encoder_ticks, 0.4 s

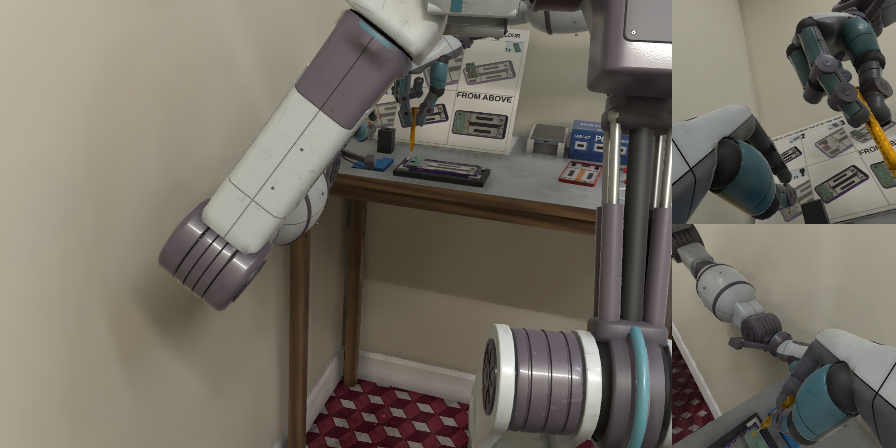R joints 113 12 -101 91 -64 45 136, 589 260 941, -4 8 -100, -32 94 8, 0, tips 22 46 153, 25 69 155, 9 56 79. L joints 10 34 3 111 23 12 24, 672 355 903, 88 -31 -36, -41 -10 -91, 0, tips 22 -45 154, 25 -71 155, 9 -55 93. Torso joints 462. Base. Camera -818 214 1254, 92 13 -37, 15 -99 3
3332,2186,899,3084,1325,2557,3597,0,22,46,153,25,69,155,9,56,79,2157,2437,2085,3309,2312,2180,2322,0,22,-45,154,25,-71,155,9,-55,93,462,0,0,2048

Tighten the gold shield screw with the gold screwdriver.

3291,2138,958,2981,1405,2748,3353,0,25,64,147,27,52,149,9,56,79,2157,2437,2085,3309,2312,2180,2323,1,22,-45,154,24,-71,156,9,-55,93,462,0,0,2048
